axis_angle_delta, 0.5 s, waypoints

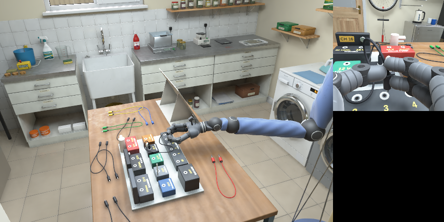R 936 -329 106, 98 -3 -18, -3 -100 0, 0, tips 0 -14 160, 15 3 161, -15 13 161. Base. Camera 1071 733 871, -11 -86 -50, -99 14 -3

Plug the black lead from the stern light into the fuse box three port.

position: -0.3 0.1 -0.5; rotation: 0.48 -0.88 0.00 3.7; thumb: 0.0 0.9 -0.6; index: 0.0 -0.6 -0.3; middle: 0.0 -0.7 -0.3
base: 0.0 0.0 0.0
